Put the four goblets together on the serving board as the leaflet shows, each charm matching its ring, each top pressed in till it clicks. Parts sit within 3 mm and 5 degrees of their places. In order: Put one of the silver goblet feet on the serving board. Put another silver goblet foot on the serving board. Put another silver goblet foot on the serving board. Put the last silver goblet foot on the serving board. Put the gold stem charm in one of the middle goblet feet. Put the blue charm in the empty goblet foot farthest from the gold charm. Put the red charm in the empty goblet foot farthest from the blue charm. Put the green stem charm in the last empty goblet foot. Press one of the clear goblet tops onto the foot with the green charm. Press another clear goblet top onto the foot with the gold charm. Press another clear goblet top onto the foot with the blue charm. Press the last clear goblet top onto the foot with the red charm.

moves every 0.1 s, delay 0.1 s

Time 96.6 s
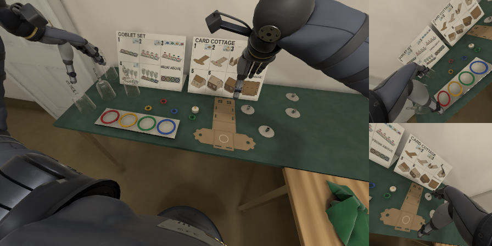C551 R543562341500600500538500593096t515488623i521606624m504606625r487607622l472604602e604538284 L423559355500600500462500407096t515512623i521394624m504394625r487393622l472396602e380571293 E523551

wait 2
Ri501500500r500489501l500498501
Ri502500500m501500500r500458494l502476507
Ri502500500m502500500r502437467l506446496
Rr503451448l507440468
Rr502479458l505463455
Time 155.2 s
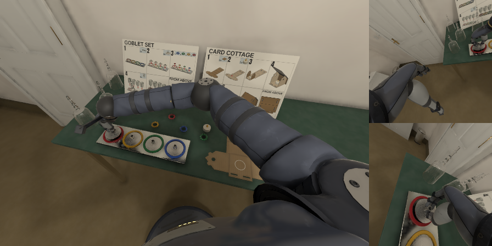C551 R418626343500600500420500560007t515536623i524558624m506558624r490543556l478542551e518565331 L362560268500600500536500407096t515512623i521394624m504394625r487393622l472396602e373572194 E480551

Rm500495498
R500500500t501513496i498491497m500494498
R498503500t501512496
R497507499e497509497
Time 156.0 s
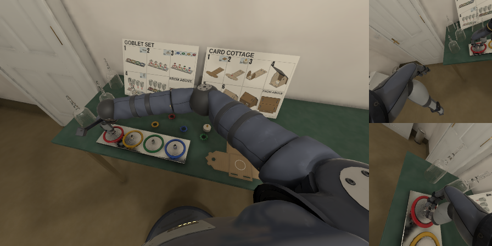C551 R417629342500600500420500560006t515536623i524558625m506557624r490543556l478542551e518569330 L362560268500600500536500407096t515512623i521394624m504394625r487393622l472396602e373572194 E480551

Rm500498499
Rt501511497i498493498m500497499
Rt501513496i499492497m500496498
Rm500495498
Rt501510497i499494498m500496499
R501502500t500503499i499498500m500499500
R501501501t500499500i499501500m500501500
R501500501t500498500i499502500m500502500
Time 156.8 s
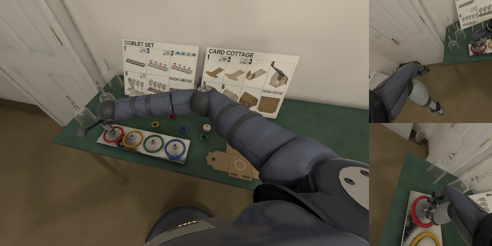C551 R417629343500600500420500560007t515536623i524558625m506557624r490543556l478542551e517570330 L362560268500600500536500407096t515512623i521394624m504394625r487393622l472396602e373572194 E480551

R501497500t500497500i500503500m500504500
R500489500t500496500i500504500m500505500
R499481500t500489500i500512500m500512500r500500503l500499504
R500480499t500490501m500510501r500499504l500499503
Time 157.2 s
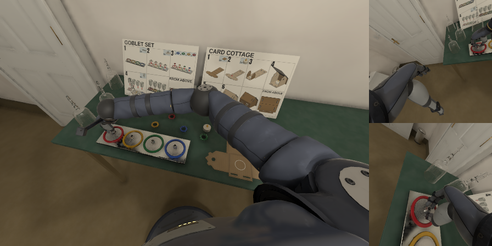C551 R418627343500600500420500560014t515532624i524561625m506561624r490543556l478542551e518569330 L362560268500600500536500407096t515512623i521394624m504394625r487393622l472396602e373572194 E480551

R500483499t500492501m500507501r500498507l500498505
R500490500r499499504l500500503
Rr499501503l500500503
Rr500500502
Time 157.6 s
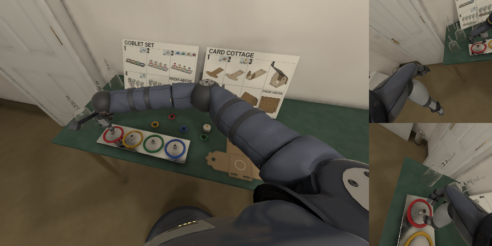C551 R417620342500600500420500560035t515522625i524572625m506571625r490541563l478540557e518565331 L362560268500600500536500407096t515512623i521394624m504394625r487393622l472396602e373572194 E480551

Rm501501500r500500502l500500502
R500499499
R500495499r500499501l501500501e500493500 L500496500e500496499
R500489500r500499501e500487500 L500489500e500489499
R501482500l501499501e500482500 L501482500e500482500
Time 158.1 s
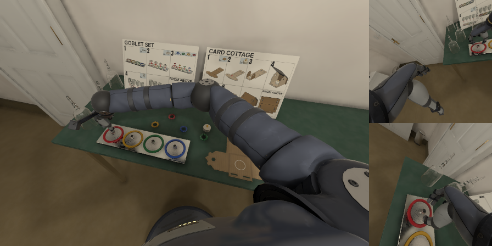C551 R417620342500600500420500560036t515521625i524572625m507572625r490541565l478540558e518565331 L362560268500600500535500407096t515512623i521394624m504394625r487393622l472396602e373572194 E480551

R501477500r500500501e500478500 L501476500e499477500
R501473500e500476501 L501473500e499474500
R500475500e500477500 L500475500e499475500
R500477500e500478500 L500477500e500478500
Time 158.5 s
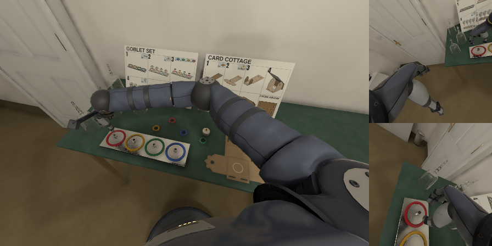C551 R417619342500600500420500560036t515521625i524572625m507572625r490540566l479539559e518564331 L362559268500600500535500406096t515512623i521394624m504394625r487393622l472396602e372570194 E480551

R500478500e500478500 L500478500e500479500
R500479500e500478500 L500479500e500479500
R500480500e500480500 L501480500e500481500
R500481500e500481500 L501481500e500482500
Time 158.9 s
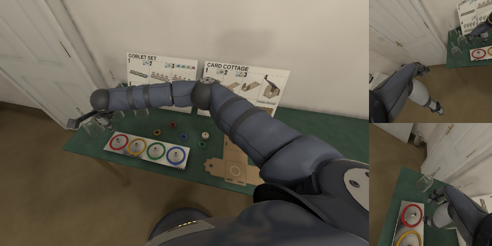C551 R417619342500600500420500560036t515521625i524572625m507572625r490540566l479539559e518563332 L362558268500600500536500407096t515512623i521394624m504394625r487393622l472396602e372569194 E480551

R500482500e500482500 L500482500e501482499
R500486500e500482499 L500486500e502486499
R500493499 L500493500
hold
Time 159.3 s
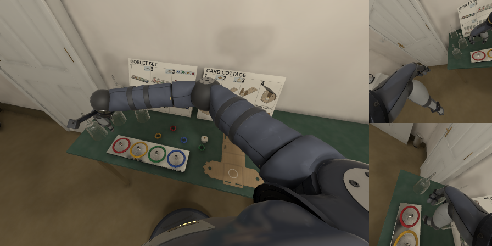C551 R417620342500600500420500560036t515521625i524572625m507572625r490540566l479539559e518565331 L362560268500600500536500407096t515512623i521394624m504394625r487393622l472396602e373571194 E480551

L500500500
hold
R501499501
hold
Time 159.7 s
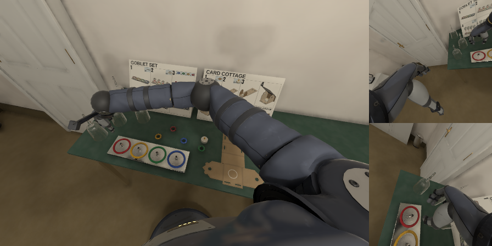C551 R417620342500600500420500560036t515521625i524572625m507572625r490540566l479539559e518565331 L362560268500600500536500407096t515512623i521394624m504394625r487393622l472396602e373572194 E480551

Rt501498500i500503501m499498499
Rt500490501i498512502m499487492
Rt500478501i496524501m499474473
Rt500473499i495524499m500475462
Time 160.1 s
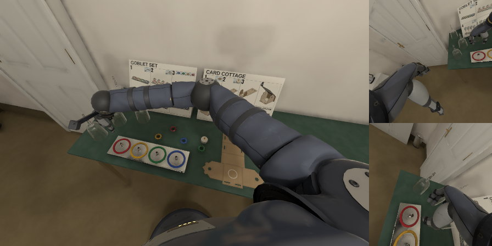C551 R417620342500600500420500560042t515515625i522581627m506563619r490540566l479539559e518565331 L362560268500600500536500407096t515512623i521394624m504394625r487393622l472396602e373572194 E480551

Rt500477497i494520496m501488465
Rm501499480
Rm500499490
Ri499501500m500499495
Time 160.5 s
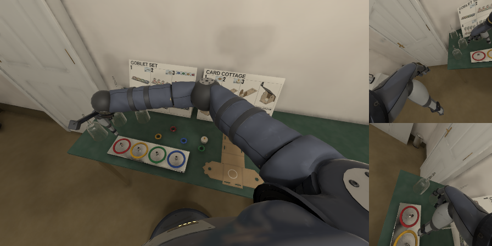C551 R417620342500600500420500560070t515489623i516605624m506545580r490540566l479539559e518565331 L362560268500600500536500407096t515512623i521394624m504394625r487393622l472396602e373572194 E480551

hold
hold
R508498503t501508501i500496501
R517499506t501516501i500489502
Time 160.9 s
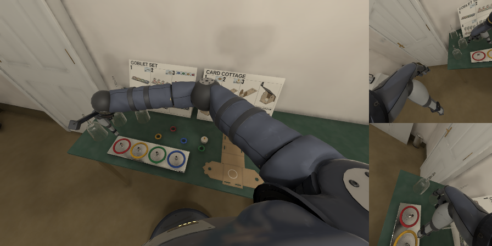C551 R418620342500600500420500560071t515488623i515605624m506544575r490540566l479539559e519565332 L362560268500600500536500407096t515512623i521394624m504394625r487393622l472396602e373572194 E480551

R528508510t500515499i499488501
R535519513t500512493i500487495
R540527515t500512486i500489490e537511509
R542531516t501510485i501487483e538511507
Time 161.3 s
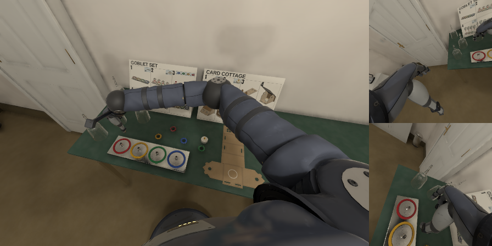C551 R428624347500600500420500560046t515506622i515590624m506544575r490540566l479539559e529567335 L362560268500600500536500407096t515512623i521394624m504394625r487393622l472396602e373572194 E480551

R542533516t500504492i500494491
R541535515t500503495i500497493
R540535514t500502500i500500501m500500499
R539535513t500506498i501494499m500500497r500500498l500500498
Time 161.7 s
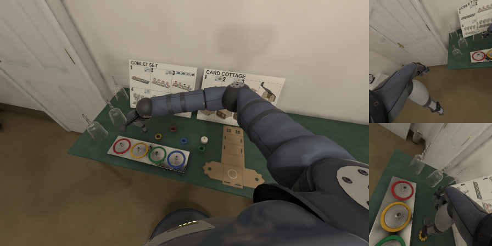C551 R449640355500600500420500560030t516516608i516579609m506544575r490540566l479539559e549575337 L362560268500600500536500407096t515512623i521394624m504394625r487393622l472396602e373572194 E480551

R534534512t500501500i500498500m500500499r500500499l500499500e525511496
R527531510t500504499i501495498m500500499r500500498l500500499e517509496
R517525506t500497499i500502498m500500502r500500501l500500501
R510519503
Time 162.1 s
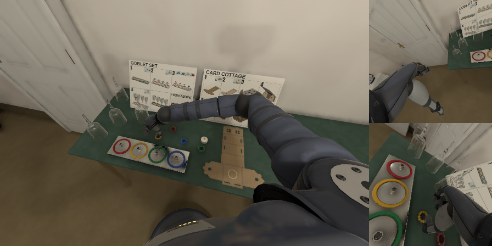C551 R461653359500600500420500560025t516519607i516575609m506544573r490540565l479539559e556579336 L362560268500600500536500407096t515512623i521394624m504394625r487393622l472396602e373572194 E480551

R505511502t500497500
R502506501
hold
R500500500
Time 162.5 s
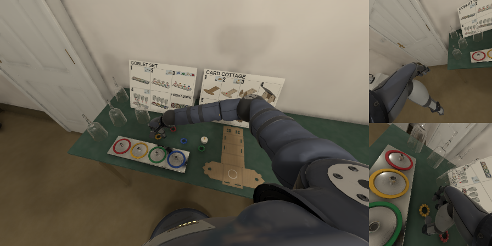C551 R464659360500600500420500560029t516516607i516577607m506544575r490540566l479539559e558582335 L362560268500600500536500407096t515512623i521394624m504394625r487393622l472396602e373572194 E480551

hold
hold
R501508500
R501517500
R501519500
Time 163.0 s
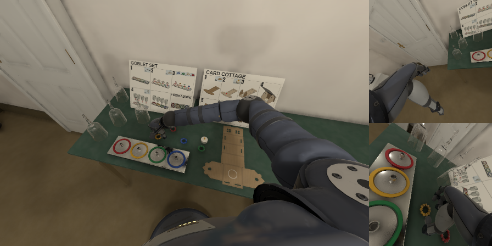C551 R464662360500600500420500560029t516516607i516577607m506544575r490540566l479539559e558583334 L362560268500600500536500407096t515512623i521394624m504394625r487393622l472396602e373572194 E480551

R501515500
R500511501
R500507500
hold
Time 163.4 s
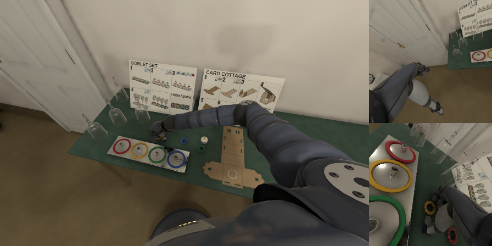C551 R464668360500600500420500560029t516516607i516577607m506544575r490540566l479539559e556587332 L362560268500600500536500407096t515512623i521394624m504394625r487393622l472396602e373572194 E480551

hold
Rt500504499i500496500
Rt501505499i501495500
R500500500t501505500
Rt501503500i501495500
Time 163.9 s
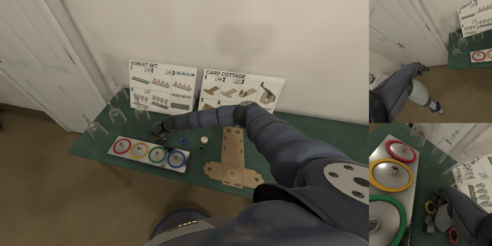C551 R464668360500600500420500560024t516519606i516574607m506544575r490540566l479539559e556587332 L362560268500600500536500407096t515512623i521394624m504394625r487393622l472396602e373572194 E480551

Rt500502500i500495500
Rt499498500i499500500
Rt499501499i500499499m500500498r500500499l500500499
Rt500502499i500498499m500500497r500500497l501500497
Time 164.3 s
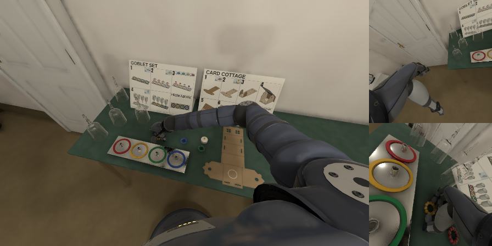C551 R464668360500600500420500560021t516521606i517570608m506544575r490540566l479539559e556587332 L362560268500600500536500407096t515512623i521394624m504394625r487393622l472396602e373572194 E480551

Rt501504499i501496499m500500497
Rm500500497r500500497l501501497
Ri500496499m500500497r500500497
Rt500503499i500496499m500500497l500500498
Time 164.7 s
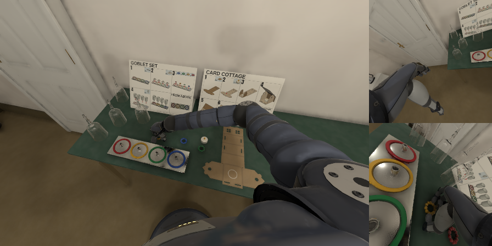C551 R464668360500600500420500560020t517522606i517570607m506544571r490540563l479539556e556587332 L362560268500600500536500407096t515512623i521394624m504394625r487393622l472396602e373572194 E480551

Rm500500497r500500497l500500498
R500499500m500500497l500500498
R500495500
R500489500i501495499m500501498r500501498l500501499
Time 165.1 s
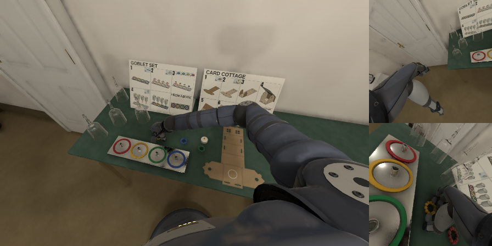C551 R464668360500600500420500560020t517523606i517570607m506544567r490540559l479540554e556587332 L362560268500600500536500407096t515512623i521394624m504394625r487393622l472396602e373572194 E480551

R498481497500501500500e503489505
R494475493500503500500
R484473485500504500500r500502499
R475475476500505500500
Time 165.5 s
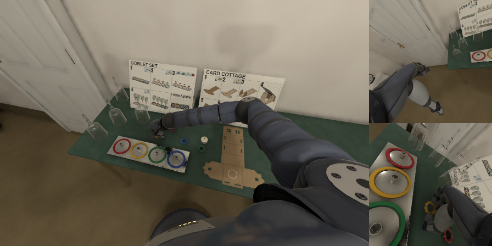C551 R462659358500600500422500562020t517523606i517570608m506545565r490541558l479541553e556583334 L362560268500600500536500407096t515512623i521394624m504394625r487393622l472396602e373572194 E480551

R469481470500505500500
R467489467500505500500e470504497
R470497469500505500500
R475502474500504500500
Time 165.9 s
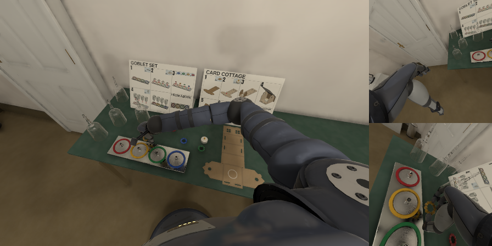C551 R451652347500600500426500567020t517523606i517570608m506545565r490543557l479541553e548584334 L362560268500600500536500407096t515512623i521394624m504394625r487393622l472396602e373572194 E480551

R484508481500503499500
R491511489
R497509495500501500500
R500505498
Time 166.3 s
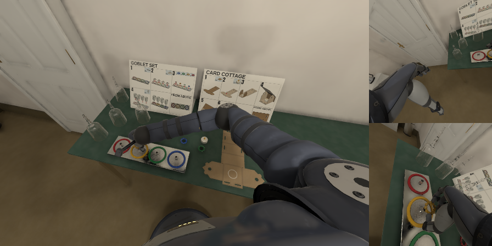C551 R443655338500600500429500571020t517523606i517570608m506545565r490543557l479541553e539588330 L362561268500600500536500407096t515512623i521394624m504394625r487393622l472396602e373572194 E480551

R500502500
R500501500
hold
hold
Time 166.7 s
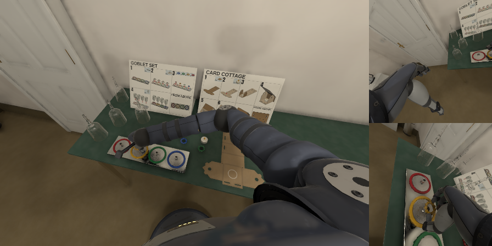C551 R443657337500600500430500571020t517523606i517570608m506545565r490543557l479541553e539589330 L362560268500600500536500407096t515512623i521394624m504394625r487393622l472396602e373572194 E480551

R501503499
R501506498
R501509499
R500511499
R500511499
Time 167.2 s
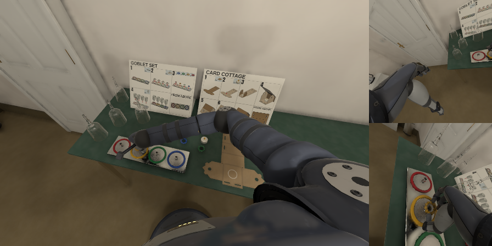C551 R443659337500600500430500571020t517523606i517570608m506545565r490543557l479541553e539591329 L362560268500600500536500407096t515512623i521394624m504394625r487393622l472396602e373572194 E480551

R501509500
R501506500e499500500
R500504500
hold
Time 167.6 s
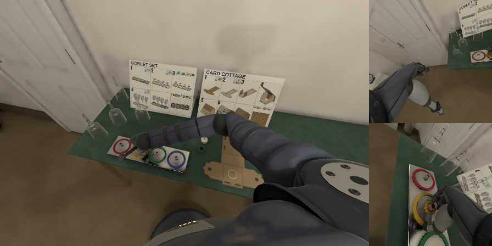C551 R443663337500600500430500571020t517523606i517570608m506545565r490543557l479541553e538592328 L362560268500600500536500407096t515512623i521394624m504394625r487393622l472396602e373572194 E480551

hold
hold
R501499500t499501500i500497499
R501498500t499500500i500499500
R500496501t500498500i500502500
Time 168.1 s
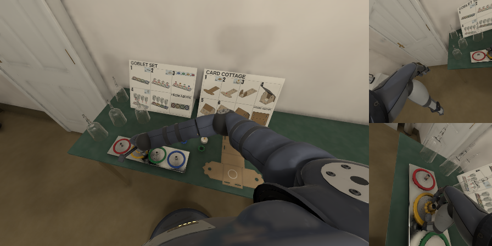C551 R443663337500600500429500571020t517522606i517570608m506545565r490543557l479541553e538592328 L362560268500600500536500407096t515512623i521394624m504394625r487393622l472396602e373572194 E480551

R500494501t500497500i500503500
R500488500t500496500i500504500
R500482500t499496500i499505500m500499502r500499502l500500502
R500481500m500499505r500498503l500499504
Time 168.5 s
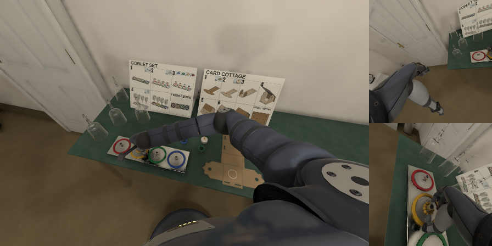C551 R443659337500600500430500571026t517519607i517574608m506545565r490543557l479541553e539590329 L362560268500600500536500407096t515512623i521394624m504394625r487393622l472396602e373572194 E480551

R500484500m500499507r500499503
R500490501m500500506r500497504l500500503
Rl500500502
Rm500500502r500499503
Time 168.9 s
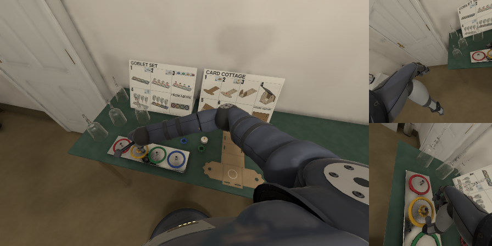C551 R443654337500600500429500571028t516517607i516577608m506543572r490540561l478540556e539588330 L362560268500600500536500407096t515512623i521394624m504394625r487393622l472396602e373572194 E480551

Rl500500501
Rl500500501 B500500499
Rr500500502 B500500491
Rr500501502l501499501 B500500477
R502500501l501499501 L501499501 B500500460
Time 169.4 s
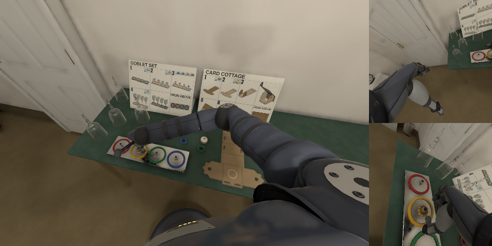C551 R443653337500600500429500571028t516517607i516577608m506543574r490539565l478540559e541588330 L362560268500600500536500407096t515512623i521394624m504394625r487393622l472396602e373572196 E480551

L502499503 B500500447
B500500438
B500500433
R501500500 B500500432
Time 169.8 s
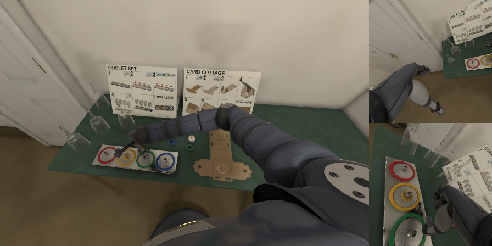C551 R443654337500600500430500571028t516517607i516577608m506543574r490540566l479539559e540588330 L362560268500600500535500407096t515512623i521394624m504394625r487393622l472396602e373572194 E480551

B500500436
B500500445
B500500457
R499500499 B500500471
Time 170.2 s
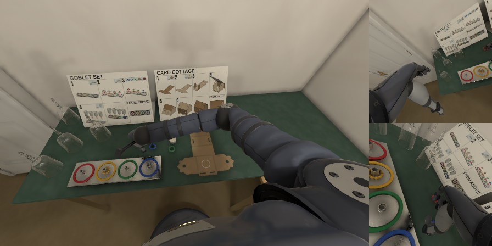C551 R443654337500600500430500571028t516517607i516577608m506543574r490540566l479539559e541588330 L362560268500600500536500407096t515512623i521394624m504394625r487393622l472396602e372572195 E480551

L499500498 B500500487
R498499498 L499500497
hold
hold
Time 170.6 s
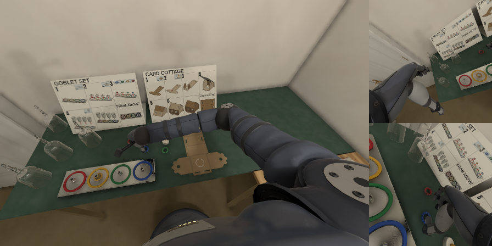C551 R443654337500600500429500571028t516517607i516577608m506543574r490540566l479539559e539588330 L362560268500600500536500407096t515512623i521394624m504394625r487393622l472396602e373572193 E480551

hold
hold
R503491501500498500500
R506486502500497500500
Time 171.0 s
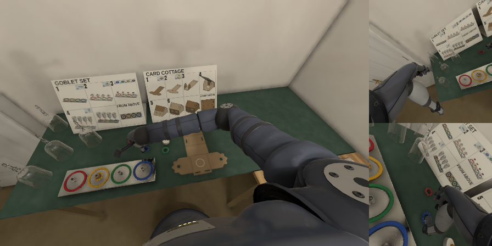C551 R443654337500600500430500571028t516517607i516577608m506543574r490540566l479539559e539588330 L362560268500600500536500407096t515512623i521394624m504394625r487393622l472396602e373572194 E480551

R512499505500495500500
R516517506500494500500
R513522505500495500500
R506518502500496500500
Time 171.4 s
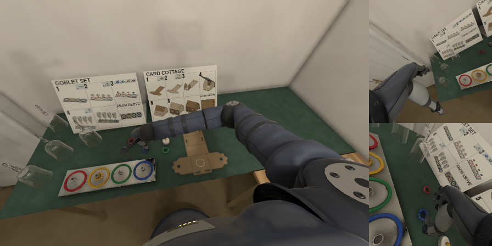C551 R448654339500600500425500566028t516517607i516577608m506543574r490540566l479539559e545587332 L362560268500600500536500407096t515512623i521394624m504394625r487393622l472396602e373572194 E480551

R501511500
R500505500
R500502500
hold
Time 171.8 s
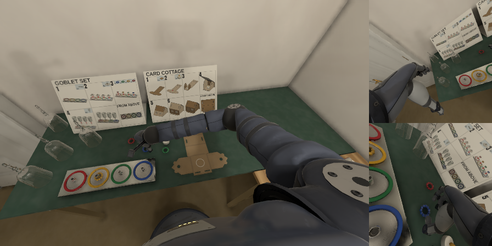C551 R449659340500600500422500563028t516517607i516577608m506543574r490540566l479539559e546589331 L362560268500600500536500407096t515512623i521394624m504394625r487393622l472396602e373572194 E480551

hold
hold
R502509501
R503517501e500505497
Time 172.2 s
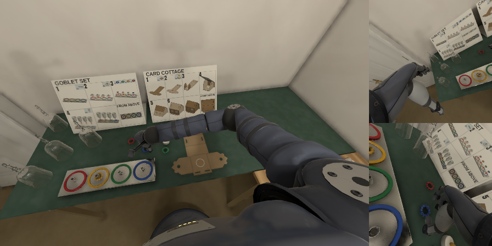C551 R449659340500600500422500563028t516517607i516577608m506543574r490540566l479539559e546589331 L362560268500600500536500407096t515512623i521394624m504394625r487393622l472396602e373572194 E480551

R503519501
R501515501
R501511500
R501507500
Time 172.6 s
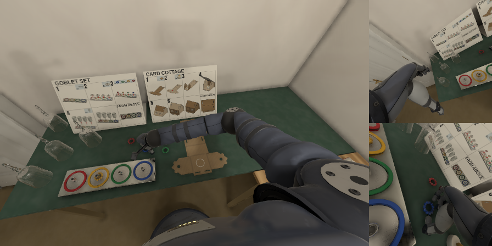C551 R450667340500600500422500563028t516517607i516577608m506543574r490540566l479539559e546593329 L362560268500600500536500407096t515512623i521394624m504394625r487393622l472396602e373572194 E480551

hold
hold
Rt501504500i501496500
Rt501505500i501495500
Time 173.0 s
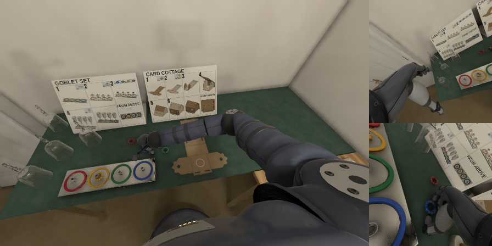C551 R450668340500600500423500563028t516517607i516577607m506543574r490540566l479539559e546593329 L362560268500600500536500407096t515512623i521394624m504394625r487393622l472396602e373572194 E480551

hold
Rt500503500i500495500
Ri500495500
Rt500497500i499500500
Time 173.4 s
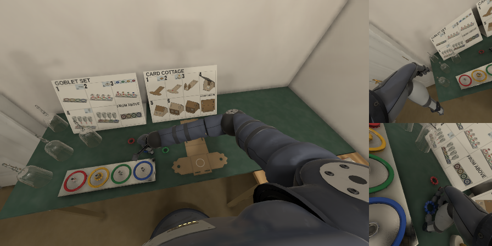C551 R450668340500600500423500563021t516522607i517571607m506543574r490540566l479539559e546593329 L362560268500600500536500407096t515512623i521394624m504394625r487393622l472396602e373572194 E480551

Rt500500499i500499499m500500499r500500499l500500499
Rt500502499i500498499m500500497r500500497l500500497
Rt500503499i501496499
Rt500503499m500500497r500500497l501500497
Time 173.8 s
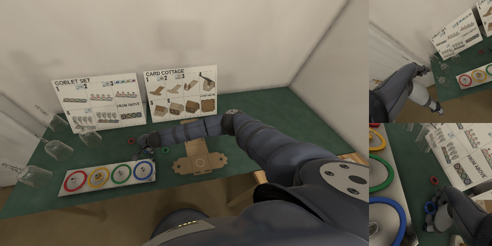C551 R450669340500600500423500563021t516521606i517571607m506543572r490540564l479539557e546593328 L362560268500600500536500407096t515512623i521394624m504394625r487393622l472396602e373572194 E480551

Rt500503499i500496499m500500497r500500497
Rm500500497l501501498
Rm500500497r500500497l500501498
R500499500m500500497
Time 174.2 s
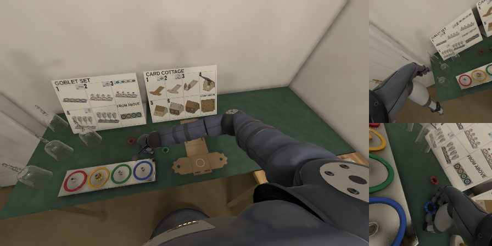C551 R450669340500600500423500563020t516522606i517570607m506544568r491540560l479540554e546593329 L362560268500600500536500407096t515512623i521394624m504394625r487393622l472396602e373572194 E480551

R499495500
R500489500m500501498r499501498l500501499
R500482497
R501476492
